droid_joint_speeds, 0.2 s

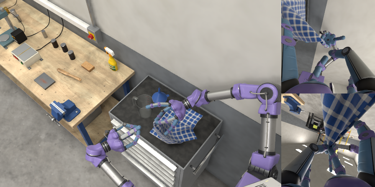R joints -24 136 108 39 46 -20, 642 -241 279, 51 79 -33, -68 61 41, 0, tips 0 -10 179, 116 0 177, 2 8 181, -115 0 177. L joints 71 -9 31 -139 131 -60, 689 -107 318, -38 -92 -3, 84 -35 42, 9, tips 0 15 175, 141 0 162, 0 -13 174, -141 0 162. Camera 166 390 1640, 40 -43 -81, -80 -60 -7

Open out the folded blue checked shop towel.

[-0.03, 0.03, -0.04, -0.04, 0.07, 0.68, 1.00, 0.000, 0.000, 0.000, 0.000, 0.000, 0.000, 0.000, 0.000, 0.000, 0.000, 0.000, 0.000, 0.05, -0.04, -0.11, -0.04, -0.08, -0.70, 1.00, 0.000, -0.028, -0.016, -0.039, 0.000, 0.029, 0.000, 0.030, -0.022, 0.039, 0.000, 0.029]
